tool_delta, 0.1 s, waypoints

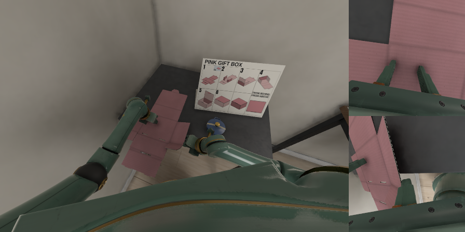R 55 585 221, -48 81 34, 77 57 -27, 0. L -136 593 376, 13 95 29, 91 0 -41, 50. Base. Camera 1460, 0 82 57, 100 0 0

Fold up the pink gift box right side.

R502492497500501499501 L495501506500499500501 B500500500
